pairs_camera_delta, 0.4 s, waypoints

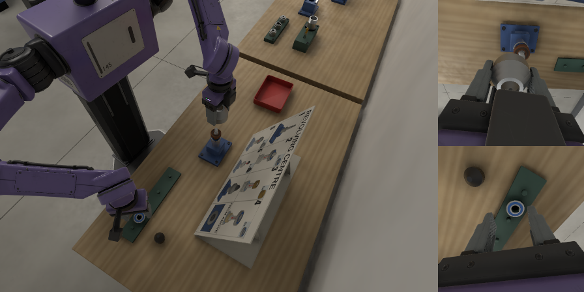R -234 196 741, -2 52 85, -99 11 -9, 52. L -2 -99 787, -3 52 85, -60 67 -43, 57. Base. Camera 809, 3 -52 -85

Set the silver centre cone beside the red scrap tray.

R: position x=-8 y=+0 z=+17 rotation rx=+0.0 ry=+2.3 rz=+4.5 | L: position x=+57 y=-78 z=+139 rotation rx=+0.1 ry=+0.0 rz=+0.0 grip=-10 | base forward=+0 left=+0 turn_left=+0.0
